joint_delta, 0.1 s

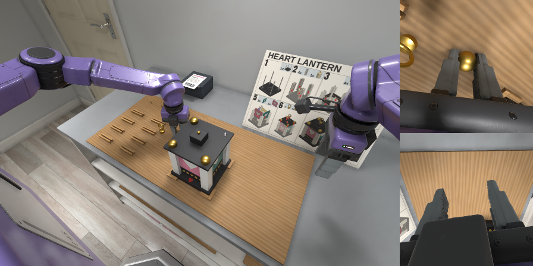R joints 115 58 60 90 73 99 -103, 543 -348 191, 0 0 -100, -98 -18 0, 56. L joints 85 27 73 77 66 83 54, 559 123 23, 0 0 -100, 44 -90 0, 23. Torso joints 781. Base. Camera 173 -265 580, 55 41 -73, 55 -83 -5

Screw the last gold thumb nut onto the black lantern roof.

R501501500502500500500500 L538509513531506539545477 B500500500
